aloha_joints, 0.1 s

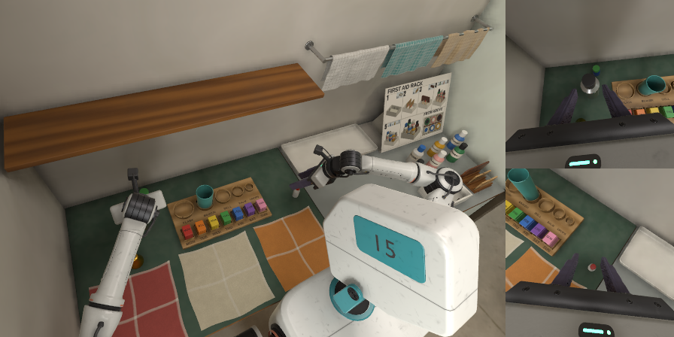R joints 107 62 -97 119 -95 67 34, 503 -207 871, 45 22 -86, 44 -90 0, 55. L joints 116 64 -98 100 -97 74 38, 584 350 953, 58 0 -82, 0 -100 0, 61. Torso joints 205. Base. Camera 39 354 1792, 50 -37 -79, -47 -88 12
[2.022, 1.112, -1.717, 1.744, -1.694, 1.296, 0.657, 0.48, 1.871, 1.080, -1.699, 2.081, -1.666, 1.172, 0.597, 0.43, 0.205, 0.000, 0.000, 0.000]

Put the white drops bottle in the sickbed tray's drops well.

[2.022, 1.111, -1.717, 1.744, -1.695, 1.297, 0.658, 0.48, 1.830, 1.125, -1.720, 2.107, -1.717, 1.144, 0.597, 0.43, 0.205, 0.000, 0.000, 0.000]
